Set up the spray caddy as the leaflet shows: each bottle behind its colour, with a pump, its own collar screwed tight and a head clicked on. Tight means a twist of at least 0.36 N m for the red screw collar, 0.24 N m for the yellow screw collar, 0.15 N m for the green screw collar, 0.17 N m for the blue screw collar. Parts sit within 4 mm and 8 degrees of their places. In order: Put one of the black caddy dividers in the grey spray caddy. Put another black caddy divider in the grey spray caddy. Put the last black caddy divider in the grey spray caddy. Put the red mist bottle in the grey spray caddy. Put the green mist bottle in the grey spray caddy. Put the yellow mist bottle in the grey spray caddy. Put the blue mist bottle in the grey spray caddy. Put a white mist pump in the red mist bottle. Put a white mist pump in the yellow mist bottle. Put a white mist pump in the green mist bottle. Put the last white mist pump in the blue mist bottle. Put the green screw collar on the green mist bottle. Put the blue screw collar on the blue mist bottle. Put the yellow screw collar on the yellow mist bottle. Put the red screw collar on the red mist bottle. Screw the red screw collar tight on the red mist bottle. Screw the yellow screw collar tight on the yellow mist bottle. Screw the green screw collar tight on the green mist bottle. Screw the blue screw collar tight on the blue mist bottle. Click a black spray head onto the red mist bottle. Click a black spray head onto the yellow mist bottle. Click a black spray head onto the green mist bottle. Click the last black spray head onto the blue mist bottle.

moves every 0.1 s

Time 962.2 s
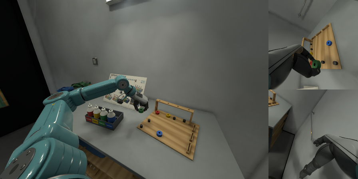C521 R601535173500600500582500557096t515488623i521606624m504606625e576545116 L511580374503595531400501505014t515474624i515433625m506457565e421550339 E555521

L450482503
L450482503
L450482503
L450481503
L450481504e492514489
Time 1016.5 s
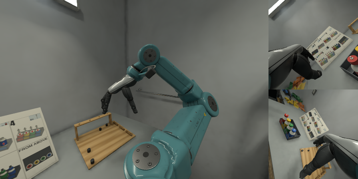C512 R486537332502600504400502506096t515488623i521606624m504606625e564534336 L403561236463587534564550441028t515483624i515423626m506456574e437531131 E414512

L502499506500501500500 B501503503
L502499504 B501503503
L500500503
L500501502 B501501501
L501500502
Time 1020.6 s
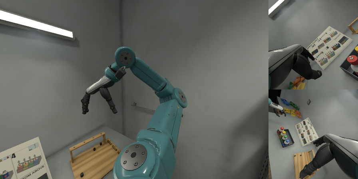C512 R466538334502600504400502506096t515488623i521606624m504606625e544533349 L384611240463587534563550441028t515483624i515423626m506456574e427564138 E414512

hold
E503501
R500499500 E520511
E549529
E583551
E611568
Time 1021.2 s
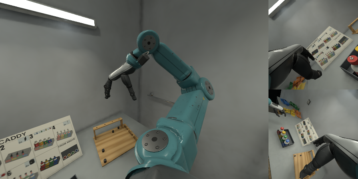C518 R486536338503600503403502524096t515488623i521606624m504606625e564531340 L388608260470587540552550430028t515483624i515423626m506456574e412561152 E424518

E628579
E631580
E619572
E593556
E557535
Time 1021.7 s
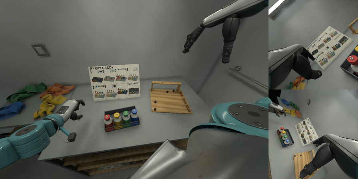C541 R556527325504600501438502578096t515488623i521606624m504606625e619522278 L431600324501587550498550413028t515483624i515423626m506456574e383553225 E462541

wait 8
Ri501500500m501500500
Ri502500500
Rm502500500
Ri502500500
hold
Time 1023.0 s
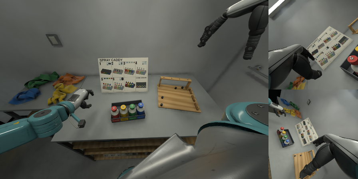C545 R565526320504600500446502584096t515488623i524605624m506606625e623521267 L441599331506587550490550414028t515483624i515423626m506456574e384552237 E468545

hold
hold
R491509506500497501500t500502501i500495501m500498500 L503502499502502504500t500498500i500503499
R480518512499494502500t500507501i500489501m500492500 L507505497504504508500t500497500i500504499
R472527518498492502500t500512501i500486501m500488500 L510509496506506511500t500493499i500508499m500500498
R466532522498490503500t500513501i500488500m500488500 L512510495507507513500t500499500i500500501m500500501
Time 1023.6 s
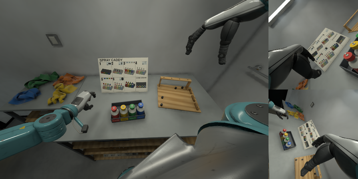C545 R556535326502600499438502579085t515495624i524593626m506597625e623522274 L443601330498583555477554419022t516479624i515429625m506456573e384554237 E468545

R463534522498489504500t500510501i500489500m500488500 L513511494508507514500t500495500i500504500m500500499
R462535520498489503500i500489500m500488500 L513511494508507515500t500501500i500497500m500500501e506509504
R461535518498489502500t500503498i500489500m500488500 L512511495508507515500t500501500m500500501e506507505
R460536516499489502500t500507499i500496500m500488500 L513511495508507515500
R459537514499489502500t500509500i500495500m500495500 L513511494507507515500
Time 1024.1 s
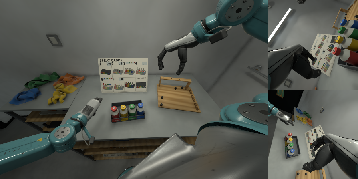C545 R537553335499600495425502566059t515506625i524579626m506581625e618528294 L449607327486573567454555430023t515480624i515426625m506457574e387560239 E468545

R459536512499489501500t500511500m500495500 L513510494507508515500
R459536509500489501500t500503500 L513511494508508514500
R459536507500489501500t501515498i499491498m500490498 L512510494508507514500
R458536505500489500500t500502500i500499500m500499500 L512510494508507515500e507506506
R458536503501488500500t500506499i500497499m500498499 L512510495508507515500e507504507
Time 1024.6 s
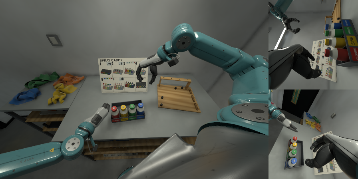C545 R512574340499600493411503546038t516520624i523573625m506573625e604546317 L456612324477555581429547448023t515480624i515426625m506456574e390565242 E468545

R458536500501488500500t499497501i501504501m500504501 L512511495508507515500
R458536497501488500500e465529520 L512511494507508514500
R458536495501487500500 L511512494507508514500
R458535494502487501500i500501500 L511512495508507515500
R459535492503486501500 L511512496508507515500
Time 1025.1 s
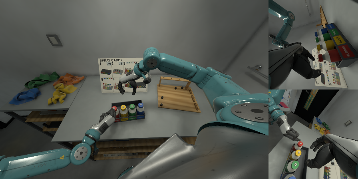C545 R492592339501600494403503526043t515517625i524576626m506576625e584563328 L462617322476537590413533463023t515480624i515426625m506456574e394569244 E468545

R460535490503485501500 L511512495507507515500
R460535488503485501500 L509513495507507515500
R461533487503486502500 L509513496508508514500e505511499
R468527489503489501500 L508514496508508514500e505512497
R476520492502489501500 L507514496507507514500e505512497
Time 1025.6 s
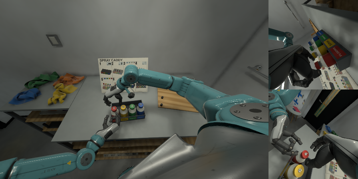C545 R470611332501600500400501498043t515517625i524576625m506576625e565575329 L468624320483516597402510481023t515480624i515426625m506456574e398574245 E468545

R487510496501477501500 L507511497506506512500e504511495
R496503499500463501500 L505508498504504508500
R500500501500456500500 L502504499502502504500
R500500500500458500500
R500499500500473501500
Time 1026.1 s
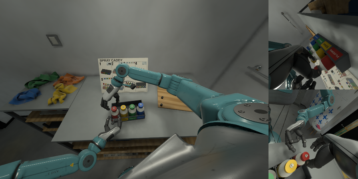C545 R468613332500600500419500441043t515517625i524576625m506576625e553574331 L470627319487509599401500486023t515480624i515426625m506456574e399577244 E468545

hold
L500500500
hold
R499501500 L499500502
R500506500 L499501509
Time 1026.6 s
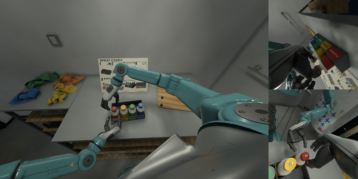C545 R468613332500600500424500434043t515517625i524576625m506576625e552573332 L469627320487509599401500486023t515480624i515426625m506456574e399577244 E468545

R501511499 L499501517
R502513499500500499500 L499502521
R502513499 L498502521
R501513499 L498501517
R501512499 L498501512t500498500i500502500
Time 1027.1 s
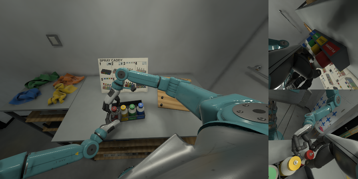C545 R468619331501600500424500434043t515517625i524576625m506576625e552576330 L469627329486509599401500486023t515480624i515426625m506456574e403577247 E468545

R501507500 L499503506t500496500i500504500
L500505501
L500507499t500496500i500504500
L500509500t500498500
L500511499t502484496i502517496m500500498
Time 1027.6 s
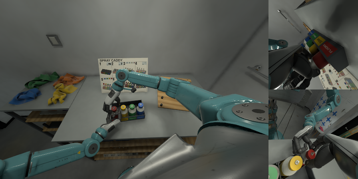C545 R469621331500600500424500435043t515517625i524576625m506576625e552577330 L469630331486508599401501486019t513477624i514428625m506457574e404579248 E468545

L500513499t505471490i505530489m500500497e504503502
R500501500 Lt507464486i507536485m500500497
Lt507467488i506534487m500500497
L500512497t507469489i506532488m500500497
Lt507471490i506530489m500500497
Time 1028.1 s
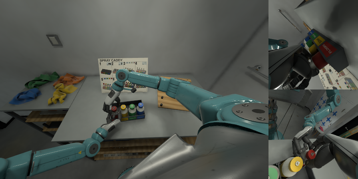C545 R469621331500600500424500435043t515517625i524576625m506576625e552577330 L469630332486507599401502486016t511474623i514430625m506456569e405579249 E468545

Lt507474492i505527491m500500497
Lt506478494i504523493m500500497
R499501502 Lt505481495i501520494m500500497
R499500503 Lt506484496i502518495m500500497
L499512497497500502500t507486497i503515497m500500497
